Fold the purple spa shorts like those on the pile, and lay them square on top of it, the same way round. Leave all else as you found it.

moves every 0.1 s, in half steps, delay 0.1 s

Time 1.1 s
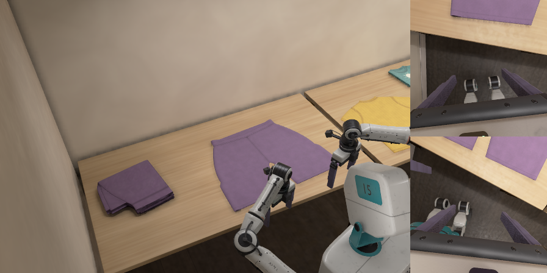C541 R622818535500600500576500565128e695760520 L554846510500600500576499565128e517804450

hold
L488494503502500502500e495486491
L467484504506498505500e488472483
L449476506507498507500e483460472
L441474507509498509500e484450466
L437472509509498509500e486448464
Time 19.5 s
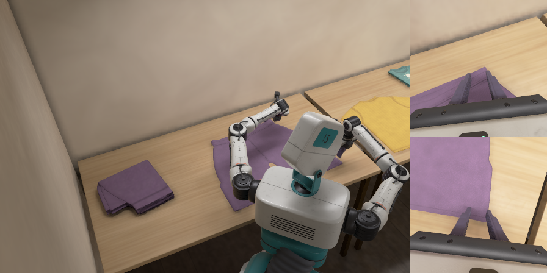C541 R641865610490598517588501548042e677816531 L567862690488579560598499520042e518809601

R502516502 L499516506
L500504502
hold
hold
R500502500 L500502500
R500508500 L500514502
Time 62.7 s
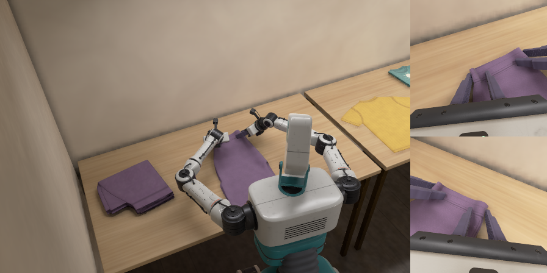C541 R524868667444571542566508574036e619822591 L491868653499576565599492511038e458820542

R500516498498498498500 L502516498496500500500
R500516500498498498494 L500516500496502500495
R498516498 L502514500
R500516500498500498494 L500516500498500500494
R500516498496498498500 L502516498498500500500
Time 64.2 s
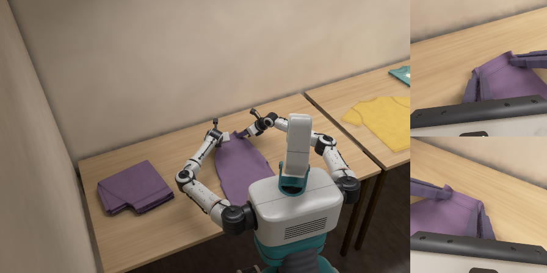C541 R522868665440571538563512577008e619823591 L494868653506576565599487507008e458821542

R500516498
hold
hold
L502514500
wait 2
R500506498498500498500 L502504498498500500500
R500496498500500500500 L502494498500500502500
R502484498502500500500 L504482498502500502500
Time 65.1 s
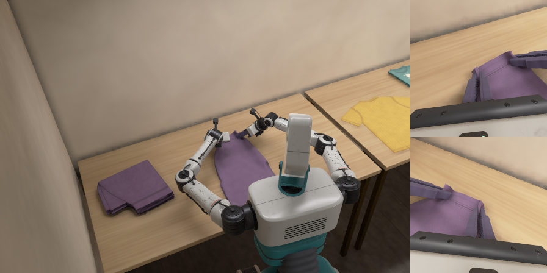C541 R522867665440571538563512577007e619823591 L494867653506576565599487507007e458821542

R502474496504500500500 L504472496504500502500
R501468492504500500500 L505468494
R503466492504500502500 L503466492504502502500
R505464491504500502500 L505464491506502503500
R507464489504498502500 L505464489
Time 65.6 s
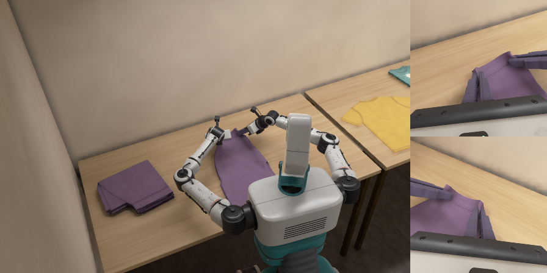C541 R522861663439569540563511577007e623821592 L495860652504574567599489506007e457818541

R506464485506498503500 L506464485504500502500
R508462483508500503500 L508462483506500503500
R511460477508500503500 L512458479508500503500
R515460476506500505500e536482498 L515458476507500505500e487478488
R515460472506500505500 L518458470507500505500
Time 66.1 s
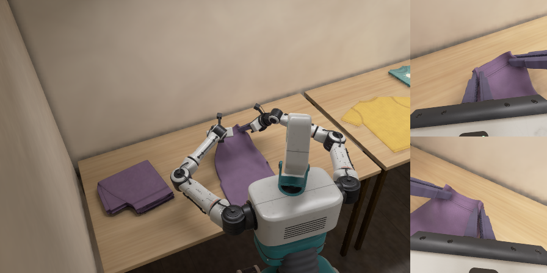C541 R525849658437564544562507578007e633817591 L498848647502570572599491506007e453813538

R516460468508500503500 L518460468507500505500
R518460464508498503500 L516460466508500503500
R518462464507498505500 L518462466506500503500
R518464464507500505500 L518462464506500505500
R520466462506500503500 L520464462506500505500
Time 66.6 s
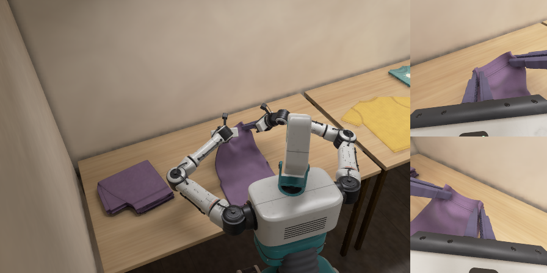C541 R529839650435559548562505579007e641815590 L502838638500565576600494505007e451810535

R520468462506500503500 L521466460506500503500
R519468460506500503500 L521466460506502503500
R519472458506500503500 L521470460506502505500
R521474458508498503500 L523476458506500505500e495482493
R523480456506498503500 L525482457506500503500
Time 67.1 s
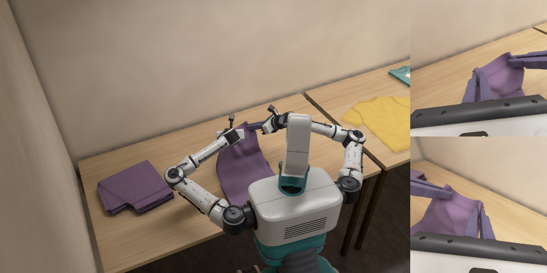C541 R535830639433554552562502578007e650813587 L508829627498560580600497505007e449806533

R523482456506500503500 L525484457506500503500
R521486456506500503500e532494485 L521486458506500503500
R521490460506500503500 L521486460506500503500
R520490462504500502500 L520488462504500502500
R520490462504500502500 L522490464504500502500
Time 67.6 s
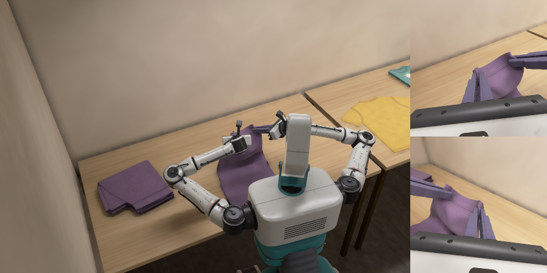C541 R541825626432548555562499578007e660812582 L514824614496554584600500505007e449803533

R518492462504498500500 L520494464504500502500
R518492464504498500500 L518494464504500502500
R518494468504500502500 L516496468504500502500e509484505
R517498474504500502500 L515498472504500502500
R510500483 L510500481
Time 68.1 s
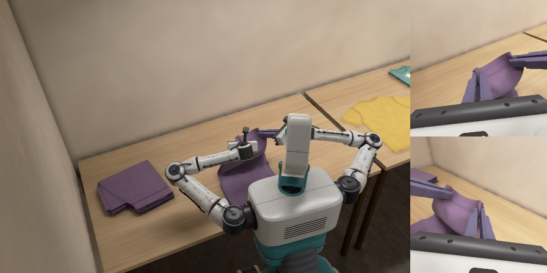C541 R546823617430545556562497579007e665812579 L519822606495551586600502505007e451801534

hold
L500500500
hold
hold
hold
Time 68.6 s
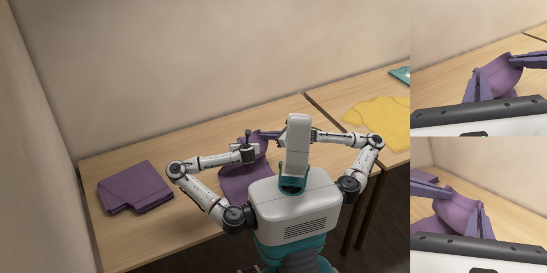C541 R547823615430544556562497579007e667812578 L520822603495550586600502505007e451800535

hold
hold
hold
hold
hold
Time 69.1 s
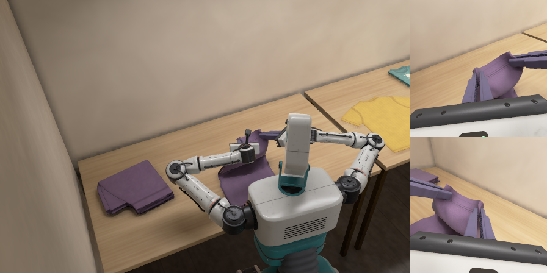C541 R547823615430544556562497579007e667812578 L520822603495551586600502505007e451800535

R500500502
L500500502 B499500500
R500500504 L499500506 B498500500
R497500506 L499500506 B497500500
R497500508 L497500508 B496500500
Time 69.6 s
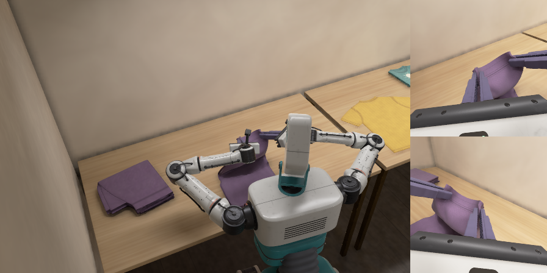C541 R547823615430544556561497579007e667812578 L520822603495550586600502505007e452800534

R499500510 L497500510 B494500500
R499500512 L497500512 B493500500
R496500514 L497498512 B493500500
R494500515 L494500515 B492500500
R496500518 L494500517 B491500500
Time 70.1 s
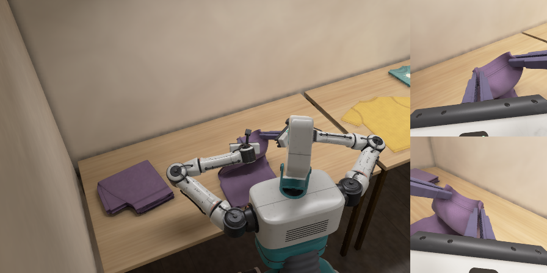C541 R547823615430544556561497579007e667813575 L520822603495551586600502505007e452801530

R496498518 L496500518 B490500500
R494498519 L496498520 B490500500
R494500521 L494500521 B489500500
R493500523 L493500523 B488500500
R493498523502500500500e493494505 L493500523 B487500500
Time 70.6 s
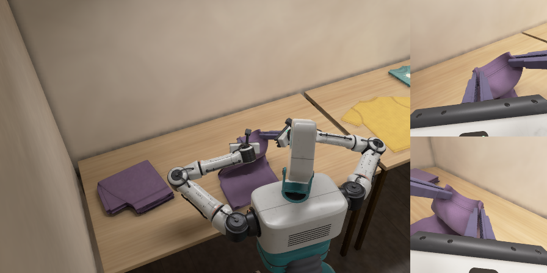C541 R547823615430544556561497579007e666813572 L520822604495551586600502505007e454802526

R493498525 L493500525 B486500500
R493498527 L491500527 B485500500
R493502527 L493498527 B485500500
R493500529 L493498527 B485500499
R493500529 L493500529 B485500499
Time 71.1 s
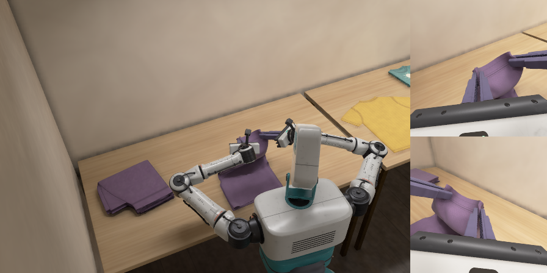C541 R547823615430544556561497579007e666813565 L520822603495551586600502505007e456803519

R493498529 L490500531e504496502 B484500500
R492500531 L490500531 B484500500
R492498531 L491498529 B483500500
R490500531 L492500531 B483500500
R490498531 L492498531 B483500500
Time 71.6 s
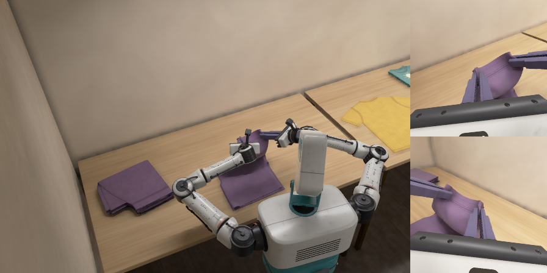C541 R547823615430544556561497579007e665813559 L521822603495551586600502505007e459803512

R492500533 L490498531 B483500500
R492498533 L490500531 B483500500
R492498531 L490500531 B484500500
R490498531 L490500531 B484500500
R492500531 L492500531 B483500500
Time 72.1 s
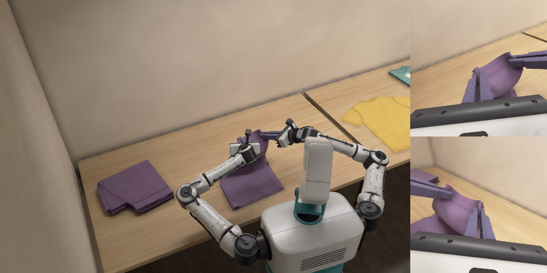C541 R547823615430544556561497579007e662813551 L521822603495551586600502505007e465804503

R493500529 L493500529 B483500500
R493498529e485492506 L491498529 B484500500
R493500529 L491500529 B485500500
R493500527 L493500527 B485500500
R493502527 L493500525 B486500500
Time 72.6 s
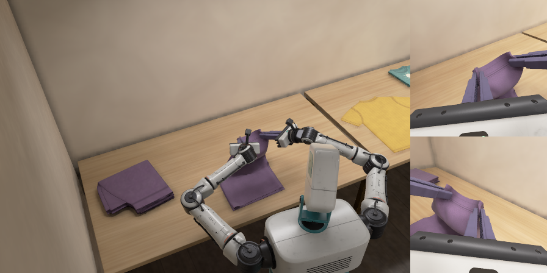C541 R547823614430544556561497579007e660812545 L521822603495551586600502505007e469805498

R493498527 L493498525 B486500500
R493498525 L493500525 B487500500
R493498523 L493498523e507496505 B488500500
R494500521 L494498521e507494505 B488500500
R496500522 L494500521e507496505 B489500500
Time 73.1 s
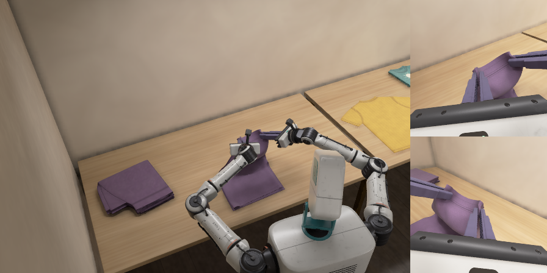C541 R547823615430544556561497579007e657812538 L521822603495551586600502505007e474804492

R496498518 L496500518 B490500499
R496500520 L494500517 B491500499
R496500518 L496498516 B491500500
R496498514 L496500514 B492500501
R497500512 L497500512 B493500500
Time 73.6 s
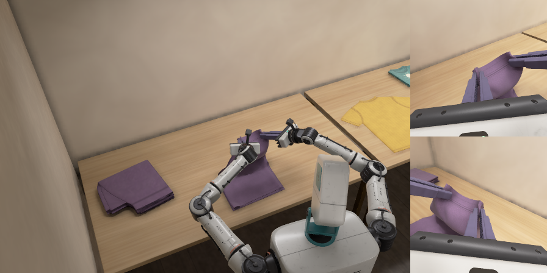C541 R548823614430544557562497579007e655812535 L521822603495551586600502504007e477804489

R497500510 L497500510 B494500500
R499500508 L497500508 B496500500
R497498506 L497498506 B497500500
R497500506 L499500506 B497500500
R500498504 L500500504
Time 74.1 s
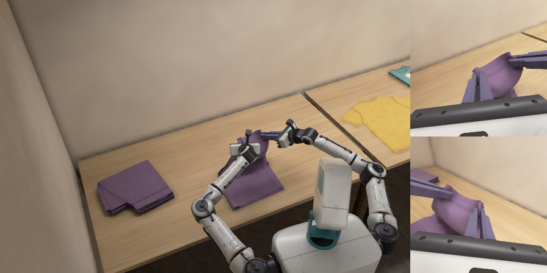C541 R548823614430544557562497579007e653812532 L521822603495551586600502504007e479805487

hold
hold
hold
hold
hold
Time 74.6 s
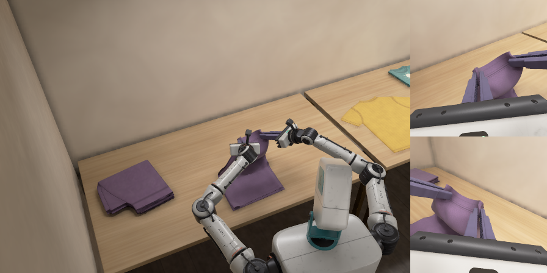C541 R548823614430544557562497579007e653812532 L521822603495551586600502505007e479805487

hold
hold
hold
hold
hold
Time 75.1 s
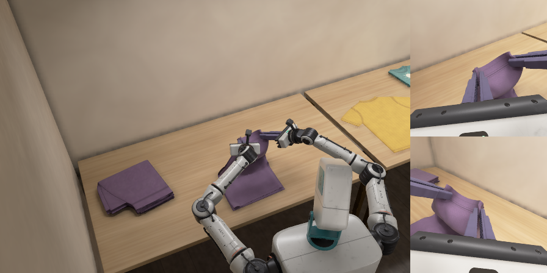C541 R548823614430544557562496579007e653812532 L521822603495551586600502505007e479805487

hold
R505500489502500500500 L503500488502500500500
R510500479504500502500 L509502477504500502500
R513500473506500503500 L511502473506500503500
R514502469506500503500 L513502473506500503500
R514506467506500503500 L511506471506500503500
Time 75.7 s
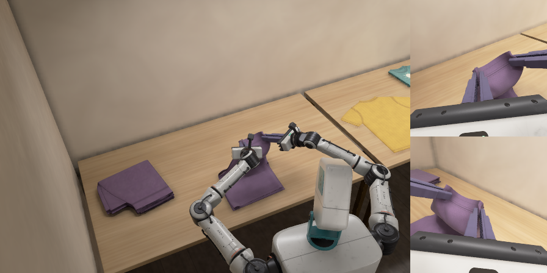C541 R550823609430540558562495578007e660814531 L523822597494547588600504505007e476806485

R516506468506500503500 L514506467506500505500
R518506468506500503500 L514508465506500505500
R518508466507498505500 L514510465506500503500
R516510464507498505500 L514512465506500503500e489502491
R518512464508500503500 L516512464506500505500
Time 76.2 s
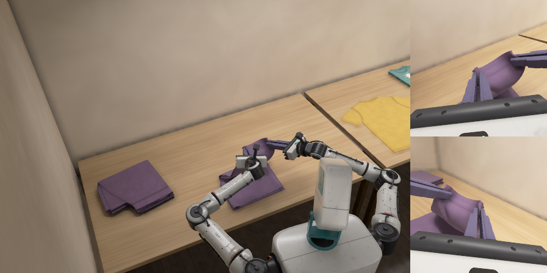C541 R554825600428535560562492578007e668818528 L527825589493542590600506505007e473808483

R518514464508500503500 L516512462507500505500
R516516464507500505500 L518516462507500505500
R516520464507500505500e533520480 L516520464507500505500
R516526464510500503500e531526477 L516524464509500505500
R514530463510500503500 L516530466509498505500
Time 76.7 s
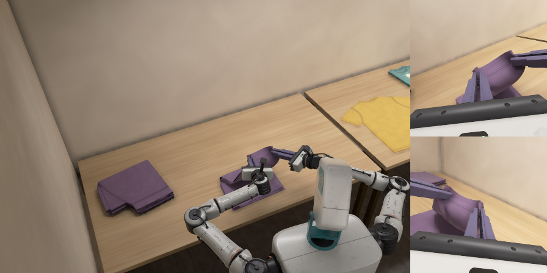C541 R560830589427526563563488577007e678826521 L532830577491533594599510506007e471812481

R514532465509500505500 L516534468509498505500
R516534468509500505500 L516534468509500505500
R516534468509500505500 L514532467507500505500
R516536470509500505500 L514532467507500505500
R513534471509500505500 L514534469509500505500
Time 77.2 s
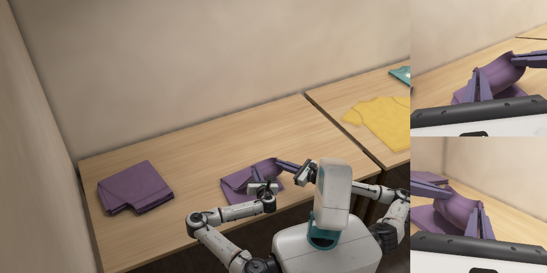C541 R563839580426518565563485576007e684835515 L535838569489526596599514507007e472819482

R513532471509500505500 L513532471509500505500e508526503
R511532471509500505500 L515528474509500505500e507520505
R509532475509500505500 L513526475509500505500e513522506
R507530477509500505500 L511528477507500505500e512524503
R508528479510500503500 L508528479507500505500e510526501
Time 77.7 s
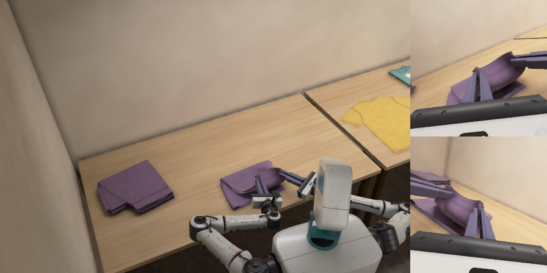C541 R567849572425508566564481575007e688850504 L539847561488516598598518509007e474827482

R508528481510500503500 L508526479507500505500e510524501
R508528483507500505500 L508524481507500505500e510522501
R510526485507500505500 L506524485507500505500e510520501
R508520487508500503500 L506524487506500503500e510520501
R505518489506500503500 L505520489506500503500e508518501
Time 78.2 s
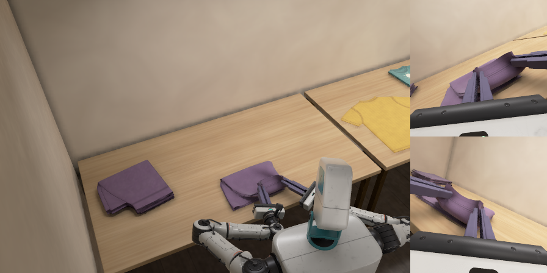C541 R569855568425501566564478573007e689858495 L541853556488509599597521510007e476832483

R503510492 L503512492e506510501
hold
hold
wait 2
R502500498504502502500 L502500496504500502500
R505500494508502503500 L503500492508500503500
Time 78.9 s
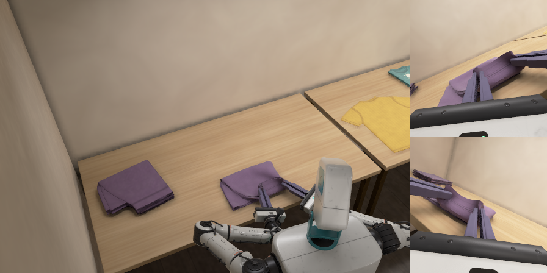C541 R569857567425498566565477573007e688863489 L542855555488506599597522510007e478835483

R505498494509500505500 L503498488509500505500
R506498497511500505500 L501498488509500505500
R508500497509500505500 L501500490509500505500
R508498497509502505500 L499498492509500505500
R508496499509502505500 L497498492509500505500
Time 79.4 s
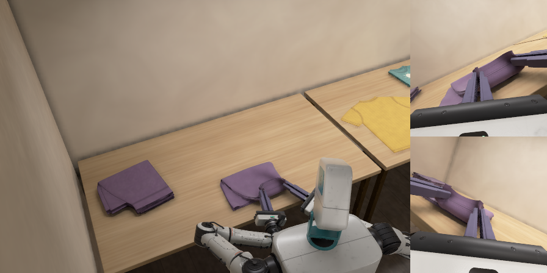C541 R571857565425489565565474571007e684872479 L542855552488497599596525512007e479837483

R510500499509502505500 L497498492509498505500
R510500501509502505500 L495500491509498505500
R512498503512502503500 L493498491509498505500
R511498505512504503500 L489498493509498505500e495516489
R513500506507504505510e451532454 L489500493507498505509e492522483
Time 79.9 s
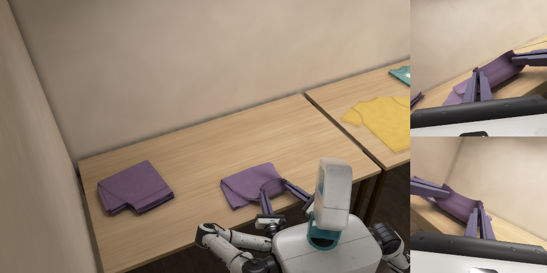C541 R572856564425480563566470569007e674881467 L543854550490487599595528514008e479840482

R515500506504504502500e467518468 L485500492504496504500e492518483
R519498508502506500519e490506485 L483500492502494502518e492514485
R521496512e501500494 L481498494
R510496503500502500528e504498498 L491496495500498500510
R508496503e504498500 L494496497
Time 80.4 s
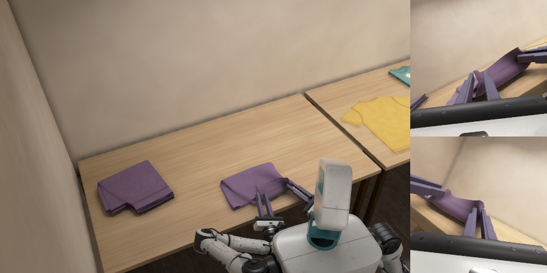C541 R575856565426477564568469567033e670883463 L540854549488484598594529516035e477842479

R507496505500500502507e504498502 L493498495500500500507
R507496505 L491498495
R507496505 L492496497
R506498505 L496498500
hold
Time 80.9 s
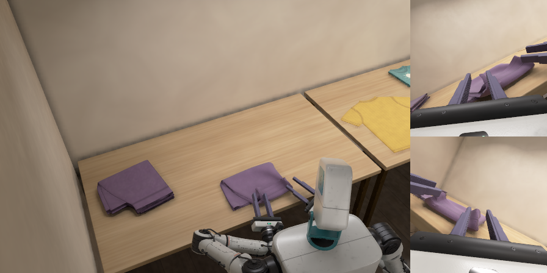C541 R577855566427476564568470567042e672883464 L538853548488484598594529516042e475842478

L500500500
hold
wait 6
R503490488494500495522 L505490489492500497521
R507480477487500492500 L509482477487500494500
R511478473483500492500 L511478475483500492500
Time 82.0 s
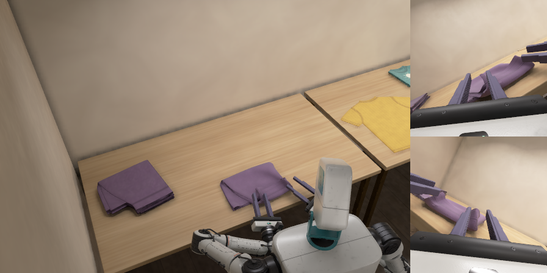C541 R578854566426478564568470567042e676880466 L539852547488486598595529515042e475841478

R511482475483500490500 L512478479483500490500
R512482481481500490500 L512480481481500490500
R512482487479500490500 L512484485481500490500
R511482493477498487500 L509484491479498488500e508488515
R512482497476498485500 L509482493475498487500
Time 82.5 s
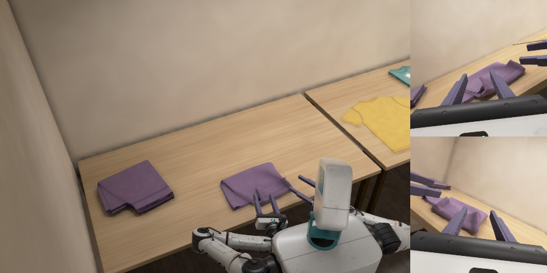C541 R581849559426497567566477572064e700852484 L542847541488505599597522510063e476840479

R516482500474500485500 L509482495473500487500
R518480502472500485500 L511484495472500485500
R519482506472500485500 L510486497472500485500
R521482506472500485500 L512486499472500485500
R521486506469500486500 L512488499472500485500e516486516
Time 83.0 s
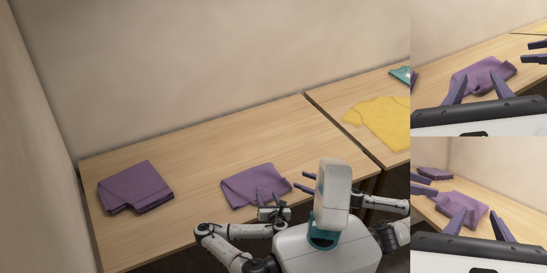C541 R586843560428526564563487577064e706825493 L545842540491534593599510506063e480837483

R521490506470498484500 L512492497471500487500e514488516
R520494504476494481500 L512498497473504491500e511488511
R520496504484490480500 L514500498476510497500e499476508
R520498504490484479500 L514498498479516504500e489460505
R520500502497478475500 L516498498481520510500e485448504
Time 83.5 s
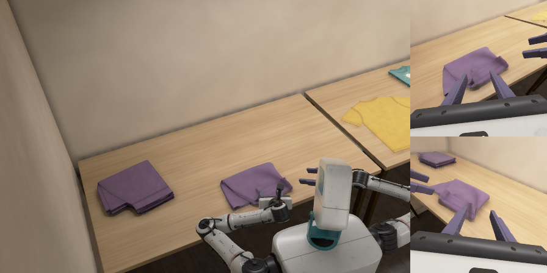C541 R592841562431549554559494581064e706819495 L548841539497556583600503501063e482833486

R520502502499476474500 L516500500483520512500e489446505
R520502504501476474500 L518502500483520512500e488446503
R519500506501476474500 L518502502481522512500e492448501
R521500506501478474500 L518500502481522512500
R521500506501478474500 L520500502483522510500
